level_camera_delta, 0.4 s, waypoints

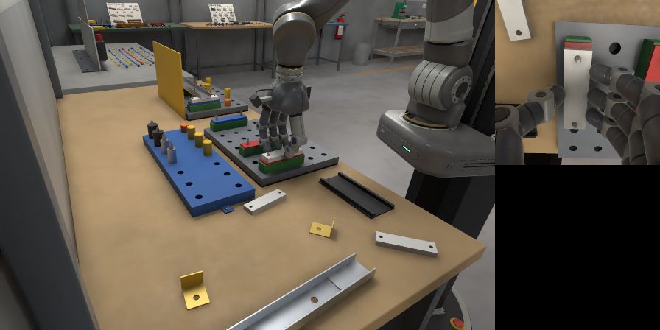R 98 341 711, 0 100 1, -50 -1 87, 25, tips 0 -27 176, 30 22 178, 0 22 178, -30 22 178. Base. Camera 1282, 1 48 87, 100 -3 0

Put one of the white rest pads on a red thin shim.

R500501500500500500506t500496500i500503500m500503500r500503500 B500500500
